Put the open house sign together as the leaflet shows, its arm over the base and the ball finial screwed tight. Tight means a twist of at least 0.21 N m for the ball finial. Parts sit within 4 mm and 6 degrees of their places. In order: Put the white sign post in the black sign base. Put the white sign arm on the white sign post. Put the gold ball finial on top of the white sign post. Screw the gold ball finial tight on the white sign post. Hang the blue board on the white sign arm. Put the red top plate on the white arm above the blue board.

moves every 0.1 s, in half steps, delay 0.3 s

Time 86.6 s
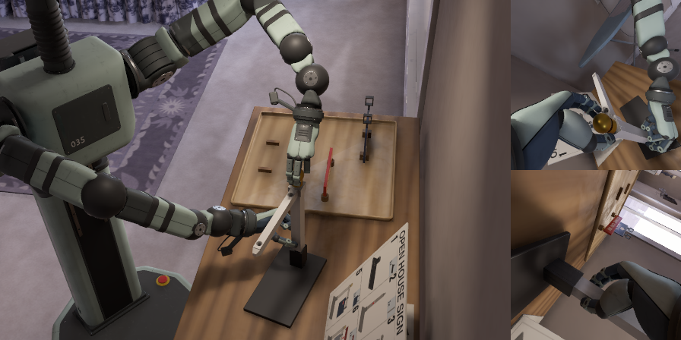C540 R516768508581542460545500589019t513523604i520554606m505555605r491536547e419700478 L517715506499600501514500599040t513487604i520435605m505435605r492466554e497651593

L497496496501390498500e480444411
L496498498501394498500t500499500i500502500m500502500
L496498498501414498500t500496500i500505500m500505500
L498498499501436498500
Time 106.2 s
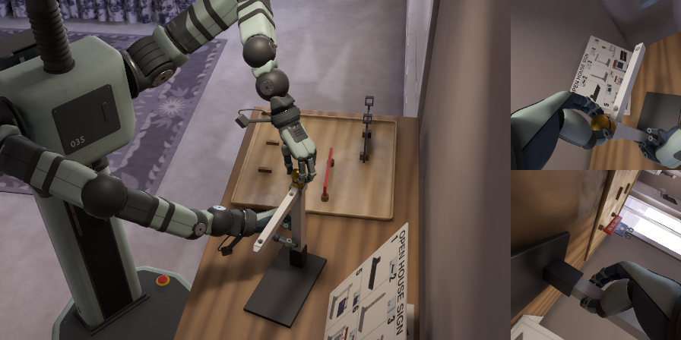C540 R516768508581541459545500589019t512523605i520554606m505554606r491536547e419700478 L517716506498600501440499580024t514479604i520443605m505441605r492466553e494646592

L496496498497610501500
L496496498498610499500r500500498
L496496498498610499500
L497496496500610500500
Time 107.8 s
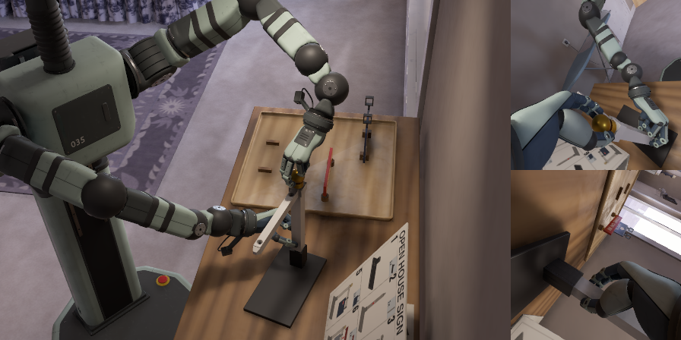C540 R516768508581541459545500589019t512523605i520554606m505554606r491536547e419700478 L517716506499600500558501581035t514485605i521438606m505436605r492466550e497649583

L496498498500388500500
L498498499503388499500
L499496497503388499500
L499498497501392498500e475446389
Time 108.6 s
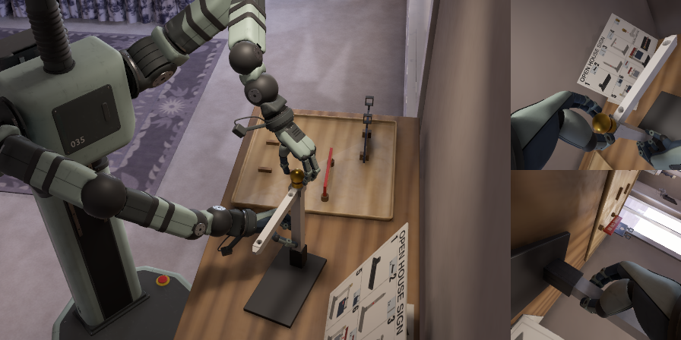C540 R516768508582542460545499589019t513523605i520554606m505554606r491536547e419700478 L517716506499600501414499551039t512486605i520435606m506435605r492466555e492640580

Lt500495500i500506500m500505500
Lt500499500i500502500m500501500
Lt501493499i500504499m500503499
L496498500500512500500t501484495i499507497m499507497r500500498
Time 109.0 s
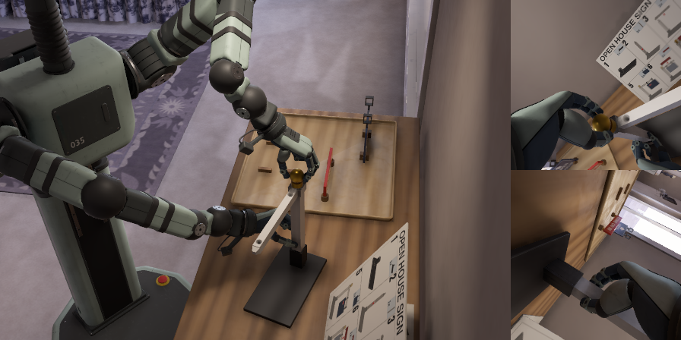C540 R516768508581542460545499589019t513523605i520554606m505554606r491536547e419700478 L517716506499600500401499512029t513482605i520441606m506440606r492466555e487635565

L496500500500532500500t503473491i498513496m499512495
L497498501498548499500t503470488i498515495m499514494r500500497
L497498501498556499500i498516495m500514494
L497496501498556499500t501471488i498517494m500515494r500500498
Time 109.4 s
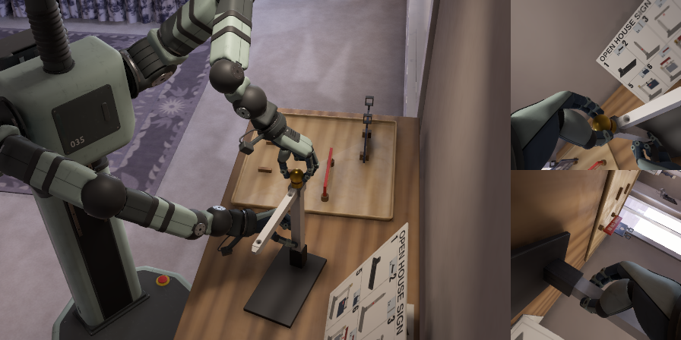C540 R516768508581542460545499589019t513523605i520554605m505554606r491536547e419700478 L517716506499600500401499515026t513481605i520443606m506441605r492466555e487635566

L496496498498556499500t500472489r500500498
L496494498499550497500t499473489r500500498
L496494498499536497500
L496492498498524499500t497472489i498516495r500500498
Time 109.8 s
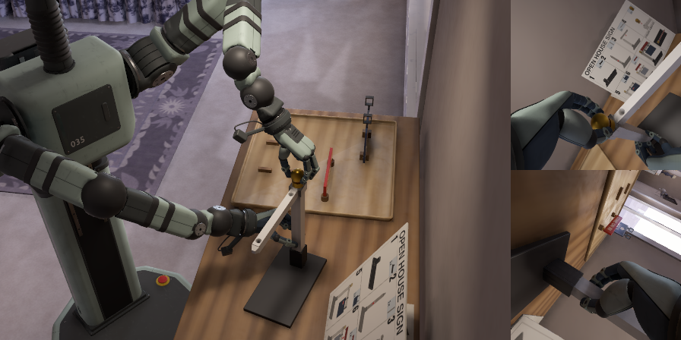C540 R516768508581542459545500589019t513523605i520554605m505554606r491536547e419700478 L517716506499600500414499551022t516478604i520444605m505442605r492466552e491639580

L496498500500498500500
L496498500
Lt496472489r500499499
hold
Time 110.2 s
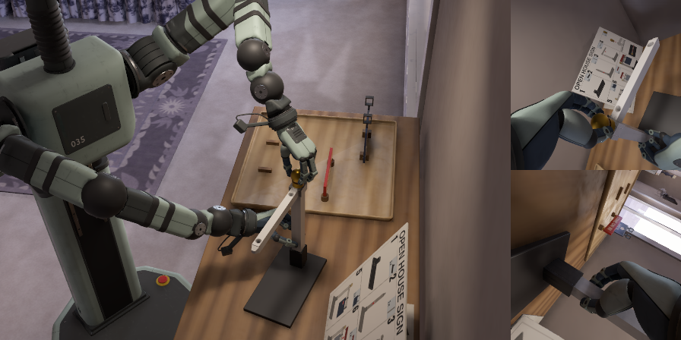C540 R516768508581542459545500589019t513523605i520554605m505554606r491536547e419700478 L517716506499600500430500572022t517478604i520444605m505443605r492466550e493643588

hold
L497494501t498475491i498513496m500513495r500499499
Lt498488497i499506498m500506498
L497494501t501500500i500499500m500501500r500501500
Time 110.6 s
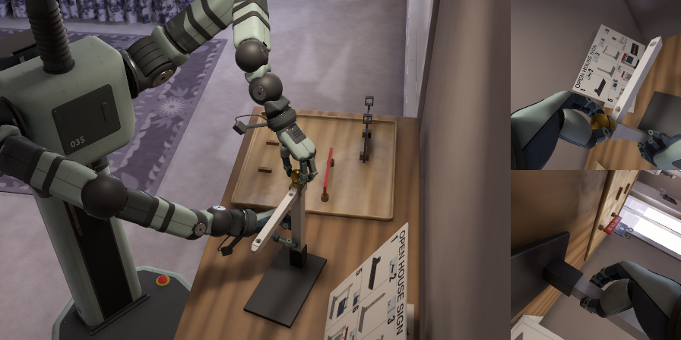C540 R516768508581542460545499589019t513523605i520554605m505554606r491536547e419700478 L517717506499600500428499570021t515477604i520445605m505443605r492466548e493642586

Lt500501500m500499500r500501501
L496494500500490500500i500499500
L494496499500478500500t499500500m500499500
L494496499501474498500t499501500i500499500m500499500
L496494500501474498500t499505499i499494499m500495499r500500501
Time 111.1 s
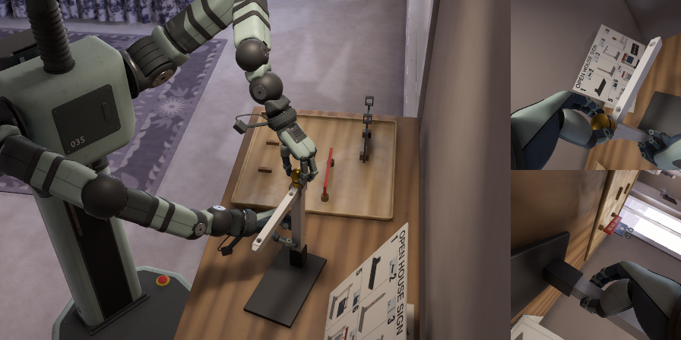C540 R516768508581542459545500589019t513523605i520554605m505554606r491536547e419700478 L517716506499600500428499570025t516480604i521443605m504442605r492466548e493642587

L496496500500484500500t498507499i499491499m501492499r500500504
L496498500500494500500t498505500m501494500r500501505
Li500497500m501498500r500501505
Lt499497501i500501501m500502501r500500504
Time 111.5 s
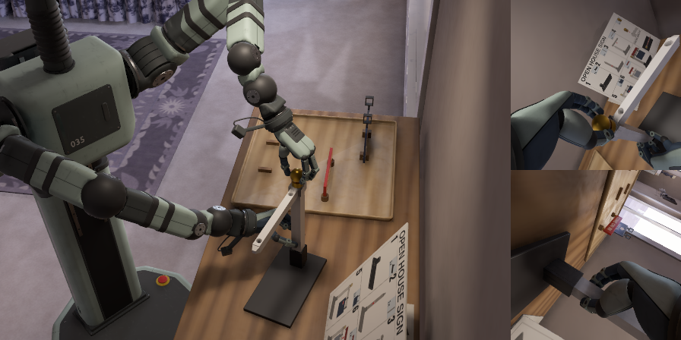C540 R516768508581542460545500589019t513523605i520554605m505554606r491536547e419700478 L517716506500600500417500556030t515482604i521441605m505439605r492466548e491638581

Lt500494500i500504500m500505500
Lt500494500i500505500m500505500
Lt500495500i500505500m500505500
Lt500496500i500504500m500505500
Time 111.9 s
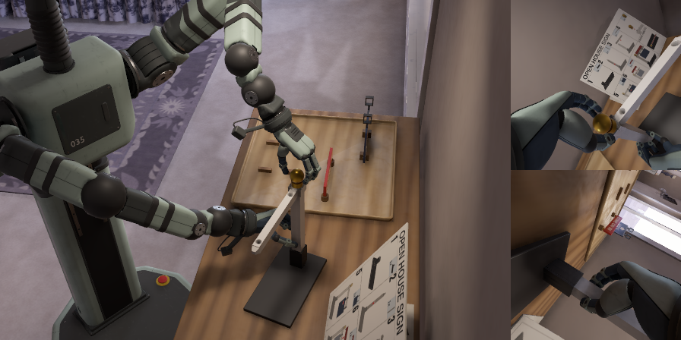C540 R516768508581542459545500589019t513523605i520554605m505554606r491536547e419700478 L517716506500600500416500553040t513487604i520435605m505434605r492467554e491638580

Lt500496500i500504500m500505500
Lt500501500i500504500m500501500
Lt500499499i499500500m500501499
Lt501486497i499505499m500507498r500500499
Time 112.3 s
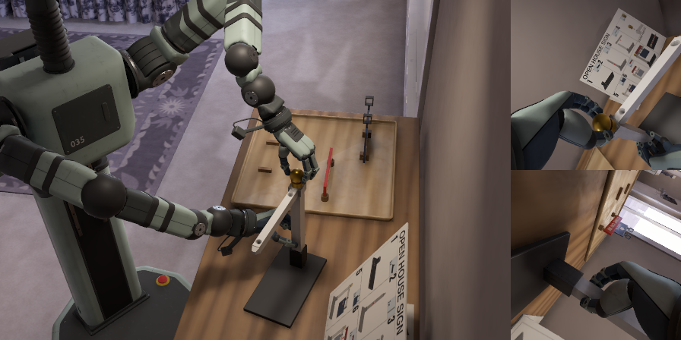C540 R516768508581542460545500589019t513523605i520554605m505554606r491536547e419700478 L517716506500600500416500554029t513481605i520440605m505439606r492466555e491638580

Lt502474491i499510497m499512495r500500497
Lt502476492
Li499511497m499513496
Lt501478493r500500498
L498498499500502500500i498511497r500500498
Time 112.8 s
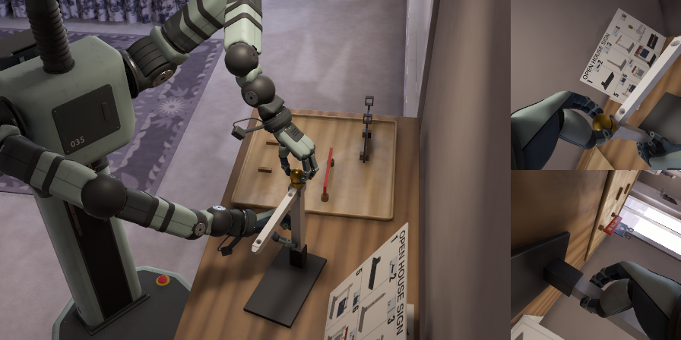C540 R516768508581542460545500589019t513523605i520554605m505554606r491536547e419700478 L517716506500600500416500554024t513478604i520442605m505441605r492466554e491638580

L498498499500506500500t501477492m500513495r500500498
L497500501500512500500
L497500501500522500500t502475491i498512497r500500498
L497498501500528500500t501473490i498513496m501514495r500500498
L497498501500532500500t501470488i498515495m501515494
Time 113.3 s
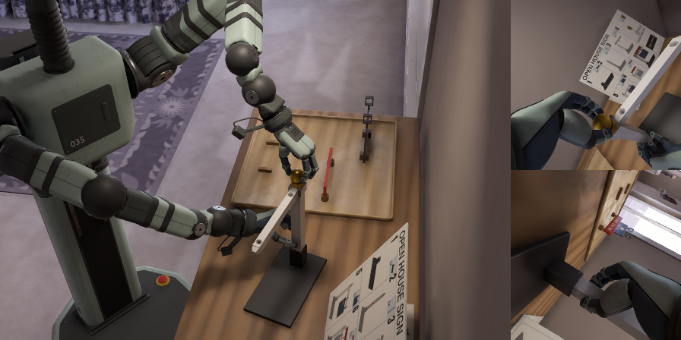C540 R516768508581542460545500589019t513523605i520554605m505554606r491536547e419700478 L517715506500600500416500555024t513478604i520442605m504442605r492466551e491638581

L496500500500532500500t500468486i499517495m500516494r500499498
L496500498500526500500t498468486
L495498497500518500500m500514494
Lt496468486r499499499
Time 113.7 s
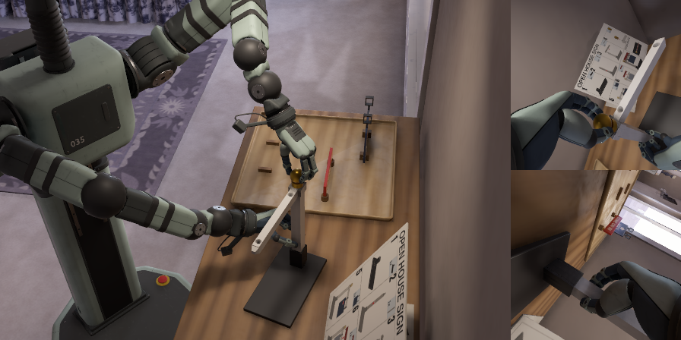C540 R516768508581542459545500589019t513523605i520554605m505554606r491536547e419700478 L517715506500600500429500570023t516478604i519442605m505443605r492466549e492641587

hold
Ri499490497 L496500498500502500500
Lt495468485i497515495r500499500
hold
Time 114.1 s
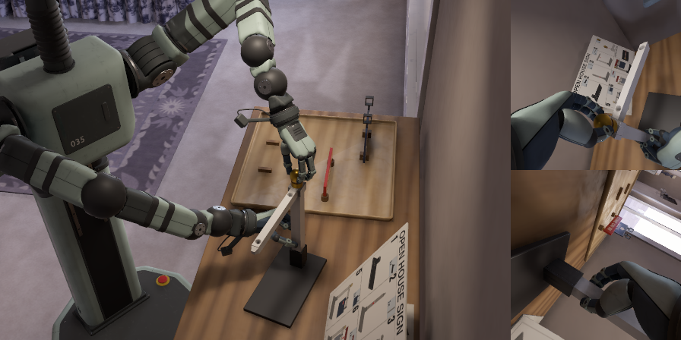C540 R516768508581542459545500589019t513523605i520554605m505554606r491536547e419700478 L517715506500600500438500579021t518478604i521443605m504444605r492465547e493643590

hold
L496500500500506500500t494468486
L496500500500512500500
L496502500500518500500
L496502500500522500500t494468485
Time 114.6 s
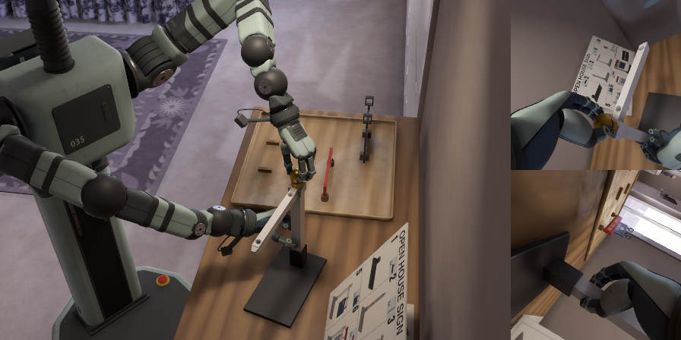C540 R516768508581541459545500589019t513523605i520554606m505554606r491536547e419700478 L517715506500600500439500579021t517478604i520444605m505444605r491464547e493643590

L496502498500520500500
L496500498502516501500
Lt492468485
L496502500500504500500
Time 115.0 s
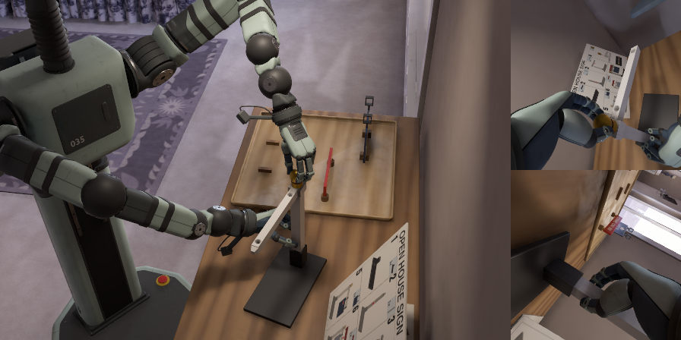C540 R516768508581541459545500589019t513523605i520554606m505554606r491536547e419700478 L517715506500600499450500586022t517478604i520444605m504444605r491464547e494645593

hold
hold
hold
Lt494473489i499511497m501511496
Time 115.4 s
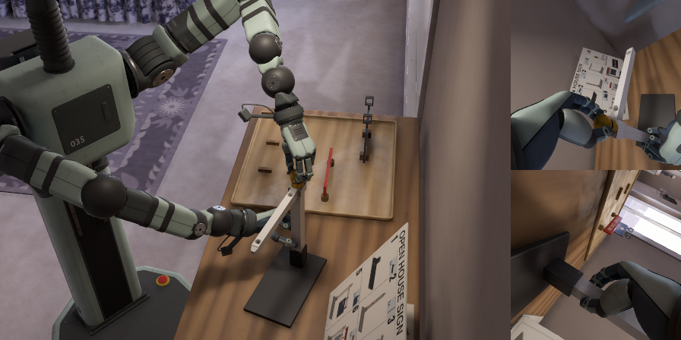C540 R516768508581542459545500589019t513523605i520554606m505554606r491536547e419700478 L517715506500600500454500589021t516477604i520444605m504444605r491464547e494646593

Lt492478491i499508498m501510496r500501500
Lt495492499i499495502m501501500r500505510
Lt495512502i500478502m500489502r500499536
Lt497528500i499474500m499478501r498466554
Lt499528499i498475497m499475499r495448546
Lt502521498i498485497m499479499r496448522
Lt501512498m499486499r500469502
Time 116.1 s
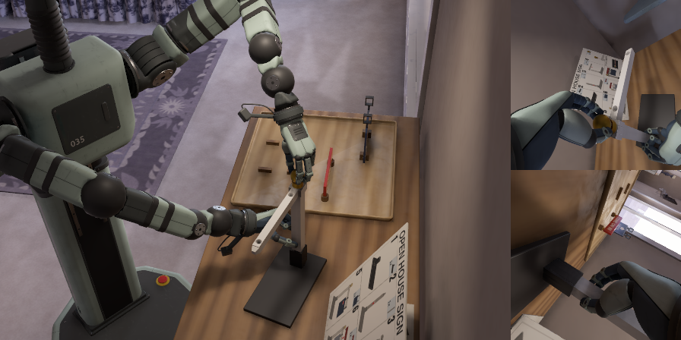C540 R516768508581541459545500589019t513523605i520554606m505554606r491536547e419700478 L516715506500600499454500589028t513478605i519437607m505440606r493469558e494646593

Lr502487498
Lr502494498
hold
Rt501512497i499493498m499493497 L496496498
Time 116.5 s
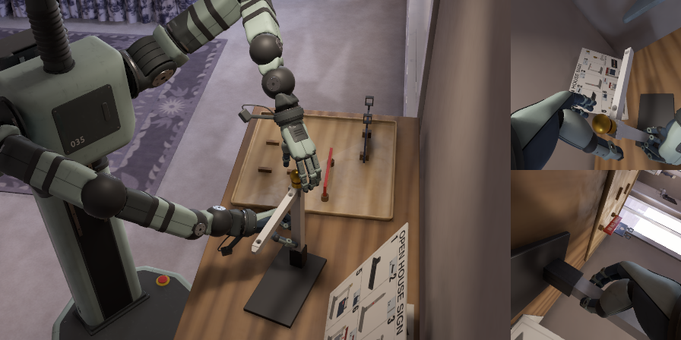C540 R516768508581542460545500589019t513523605i520554606m505554606r491536547e419700478 L516716506500600500454500589081t513507604i518411604m504413606r487416604e494646593

R496496500t500504499i500497499m500498499 L496492500
Rt500499500i500501500m500501500 L497484501
L497474501e499498502
R495496502t500499500i500501500m500501500 L498464504t500499500i500505501m500502500r500502500
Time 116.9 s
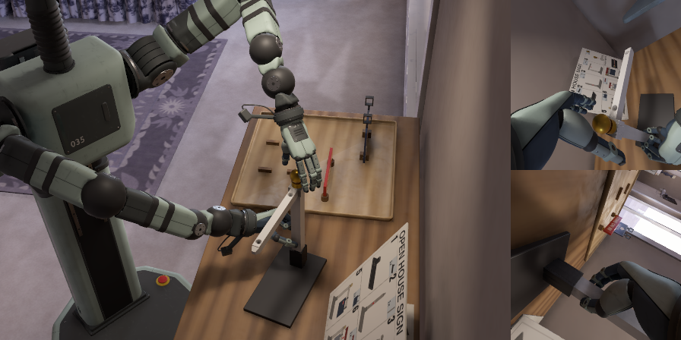C540 R516768508581542460545500589019t513523605i520554606m505554606r491536547e419700478 L516716506500600500454500589081t513510603i518411604m503410605r489410602e494646593

R491496505t500499500 L502464514500496500500t500496501i500508501m500505500r500506500
R486492507t500497500i500503500m500503500 L510466527500492500500t500492501i500511501m500509500r500509500
R475486510t500494500i499507500m500506500r500499502 L520482547502490501500t500490501i500510500m500511500r500511500
R466482515t500491500i500509500m500509500r500499504 L529496565500486500500t500489500i500511500m500511500r500511500
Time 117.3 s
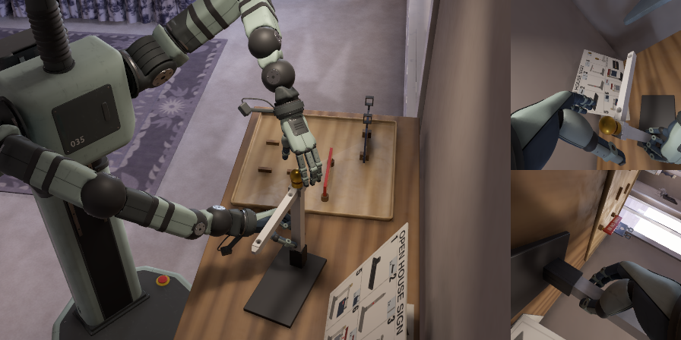C540 R516767508581542459545500589023t513521605i520556606m505556606r491536547e419699478 L517711506500600500454500589081t513510603i518412604m503410605r489410602e493645594

R457476522t500490500i500510500m500510500r500499504 L536514579500482500500t500489500i500511500m500511500r500511500e508560559
R449472524t500492499i500508499m500509499r500499505 L541526588501480498500t500489500i500511500m500511500r500511500e515590562
R452474522r500499504 L541534590503478499500t500489500i500505500m500512500r500511500e512600559
R461480517t500497500r500499504 L541534590503478499500t500495500i500505500m500505500r500505500e504594548
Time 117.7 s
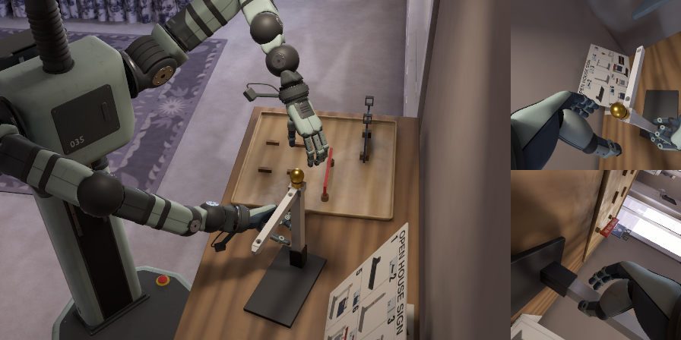C540 R512765510581541459545500589034t513516605i520563606m505562606r491535549e419696475 L521707516499600500448500585064t513500605i518425605m503422605r490422602e492647602

R472486513i500501500 L543532591500478500500t500496500m500505500r500505500e495592544
R481490509 L543528591500478500500t500497500e488582539
R489494504 L545528592503478499500t499500500m500501500e485570533
L547528593503478499500t500492499i500506499m500503499e482560529
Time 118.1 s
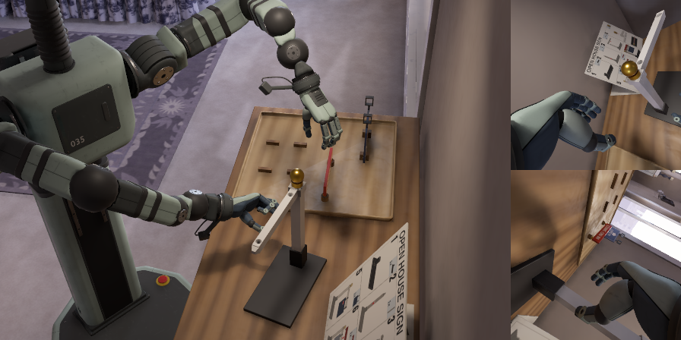C540 R502760514581542459545500589050t513508604i520570605m505571605r491534554e418689471 L531713535500600500435500576041t513488605i518435605m503435605r490435602e494668615

L545528592501480498500t500499500i500501500m500501500e477550529
L543530596501478498500t500494499i500503499m500502499e473540529
L542530595503478499500t500501500i500497500m500499500e475528526
L541528592501478498500e476516524
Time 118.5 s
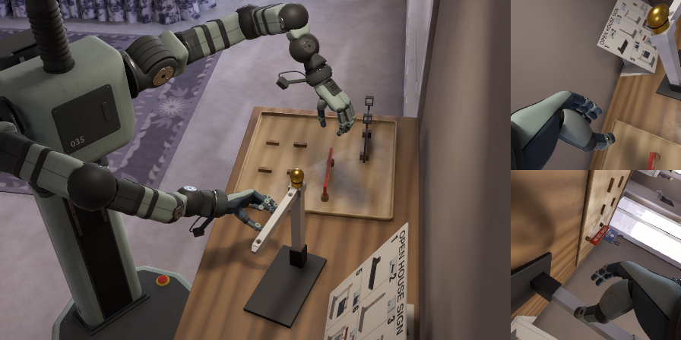C540 R500759515581542459545500589051t513507605i520571605m505571605r491534555e417688471 L541720555499600500423500564036t513486605i518438605m503437605r490437602e490684623

L541528590500478500500m500499501
L544528594500478500500
L545528592501478498500
L544530594501478498500
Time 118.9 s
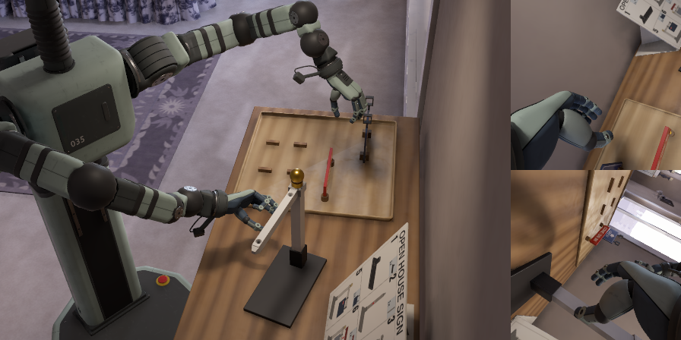C540 R500759515581542459545500589051t513507605i520571605m505571605r491534555e417688471 L551727575500600500414500551032t513483604i518438605m503437605r490437602e484691629

L545530592501478498500
L544532589501480498500
L539534580501482498500
L530536567501484498500
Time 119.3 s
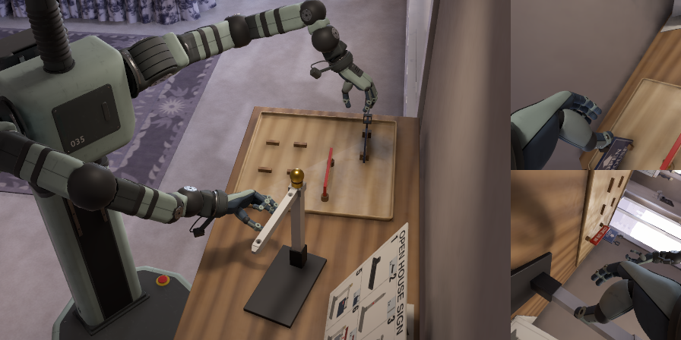C540 R500759515581542459545500589051t513507605i520571605m505571605r491534555e417688471 L562734596499600500407500537034t513483604i518437605m503437606r490437602e481694631

L521534550501488498500
L512530535503492499500
L505522518
L498512504500498500500
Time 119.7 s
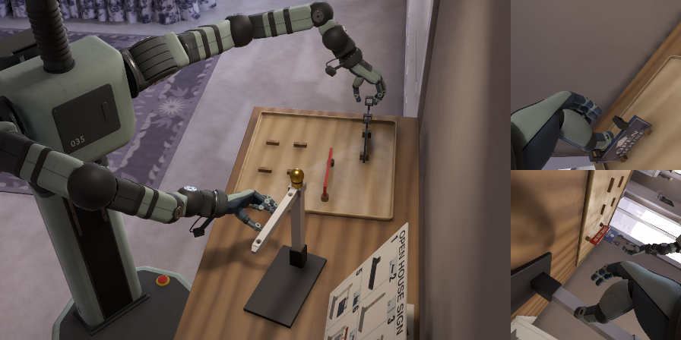C540 R500759515581542459545500589051t513507605i520571605m505571605r491534555e417688471 L571742613500600500403500523034t513483604i518437605m503437606r490437602e482693631

L496504500
hold
R497498501
L496498498
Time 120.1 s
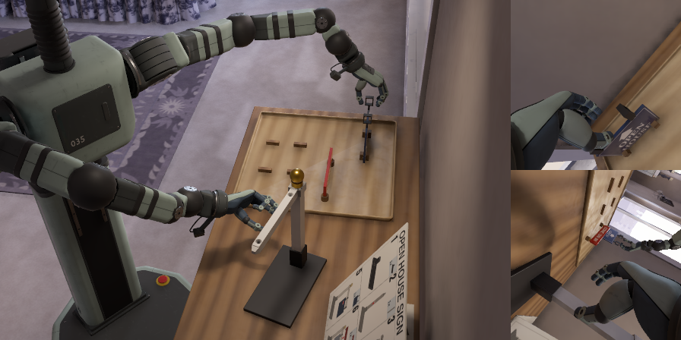C540 R500759515581542459545500589051t513507605i520571605m505571605r491534555e417688471 L573748618499600501402499520034t513483604i518437605m503437606r490437602e483693630

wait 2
L496502500
L496512500
L494526499
L493536497t500499500i500501500m500503499r500502500
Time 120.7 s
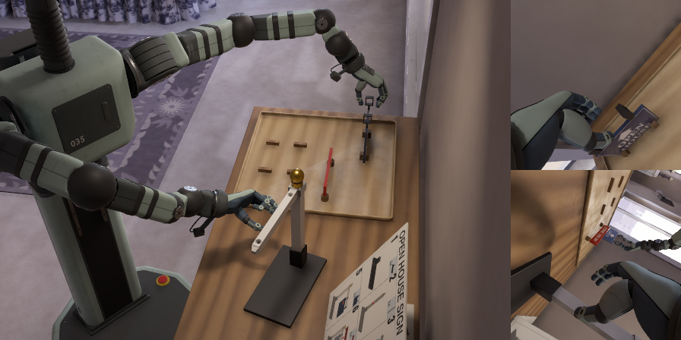C540 R500759515581542459545500589051t513507605i520571605m505571605r491534555e417688471 L573748618500600500402499519034t513483604i518437605m503437606r490437602e483693630

L494542499499498497500t500496500i500504500m500506499r500505500e500514500
L495542502e501516498
L496538500t500496500i500504500m500504500r500505500e504508495
L496532498t500497500i500503500m500504500r500505500e505504494
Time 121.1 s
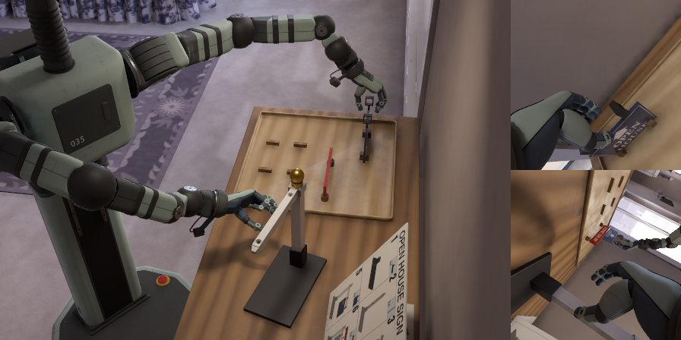C540 R500759515581542459545500589051t513507605i520571605m505571605r491534555e417688471 L573752617500600501402499519034t513483604i518437605m503437606r490437602e483694630

L496522498t500497500i500503500m500504500r500505500
L496512500t500497500i500503500m500504500r500505500
Lt500496500i500503500m500504500r500505500
Li500504500m500504500r500505500
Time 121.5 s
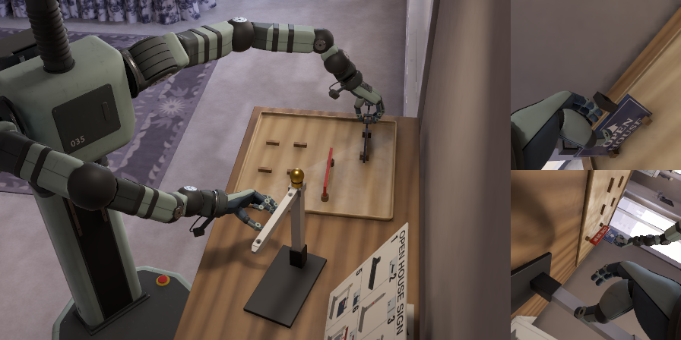C540 R500759515581542459545500589051t513507605i520571605m505571605r491534555e417688471 L573762617500600500402500519024t513479604i518442605m504443605r490443602e482696630

Lt500496500m500504500r500505500
Lt500496500i500504500m500504500r500505500
Lt500496500i500504500m500504500r500505500
Lt500496500m500504500r500505500
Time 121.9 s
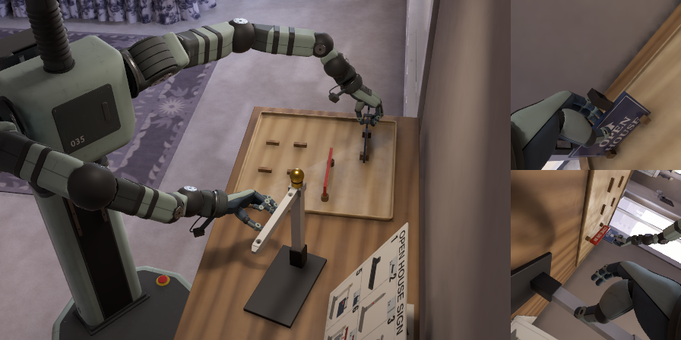C540 R500759515581542459545500589051t513507605i520571605m505571605r491534555e417688471 L573764617501600500402501519017t513476604i518445605m504448605r490449602e483697630

Lt500496500i500504500m500504500r500504500
Lt500501500i500504500m500504500r500500499
L496498500i500504500m500504500r500500499
Li500504500m499500500
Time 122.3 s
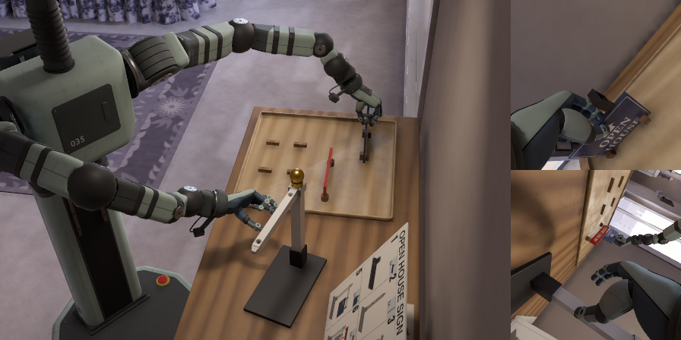C540 R500759515581542459545500589051t513507605i520571605m505571605r491534555e417688471 L573764617501600500402501519008t513472604i518450605m504453605r489454602e483697630

Li500504500m500499500
Lt500496499i500501500m500501499
Lt500490498i500502499m501504499
Lt501485495i499505497m500505498r500501500
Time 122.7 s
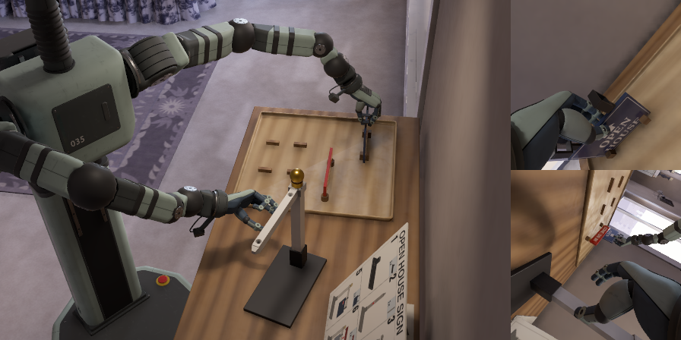C540 R500759515581542459545500589051t513507605i520571605m505571605r491534555e417688471 L573764617501600500402501519005t513473605i518455605m503456606r489455602e483697630

Lt501485495i499506497m500505498
L496490500i499507497m500506497r501502499
L496482500m501507497r501503499
L496470498
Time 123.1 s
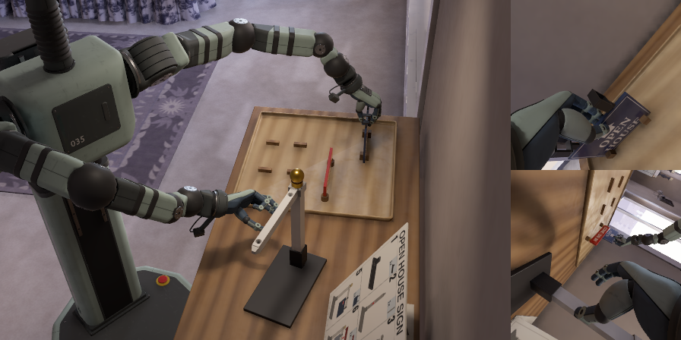C540 R500759515581542459545500589051t513507605i520571605m505571605r491534555e417688471 L573764617501600500402501519002t513471604i518456605m503456606r489455602e483697630

L496458498r500502499
L494444493
L489438481
L485436466500502500500
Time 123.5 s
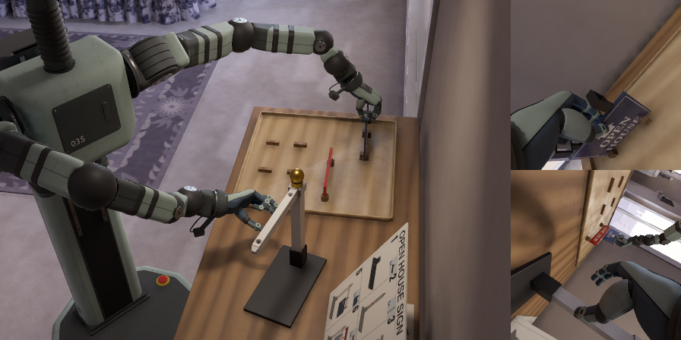C540 R500759515581542459545500589051t513507605i520571605m505571605r491534555e417688471 L573762617501600500402501519002t513470604i517456605m503456606r490456602e482696630

L479442450500504500500
L475448431500504500500
L469454415499504502500
L466456404500506500500
